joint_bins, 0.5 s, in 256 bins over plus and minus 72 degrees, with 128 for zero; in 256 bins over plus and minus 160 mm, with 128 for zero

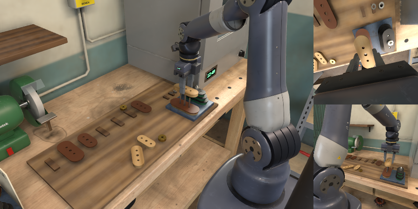R joints 24 25 93 0 62 -24, 435 -167 1007, 0 0 -100, 1 -100 0, 41. Torso joints 516. Base. Camera -35 562 1536, 53 -62 -58, -76 -65 0

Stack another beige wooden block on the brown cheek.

128 136 133 128 115 128 73 128 128 128 128
